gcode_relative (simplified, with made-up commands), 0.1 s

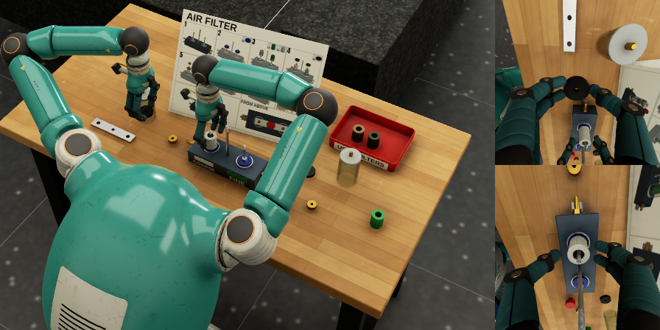R 394 59 939, 0 0 -100, 100 0 0, 50, tips 0 -34 145, 12 33 147, -12 32 146. L 364 245 969, 0 0 -100, 100 0 0, 33, tips 0 25 145, 12 -24 146, -12 -25 146. Base. Camera -653 -660 2337, 55 32 -77, 50 -86 0

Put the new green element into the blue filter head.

T1 G91 G1 X-0.2 Y-10.8 Z6.1 A0.0 B0.0 C0.0 S50.0
T2 G91 G1 X0.0 Y0.0 Z0.0 A0.0 B0.0 C0.0 S17.0
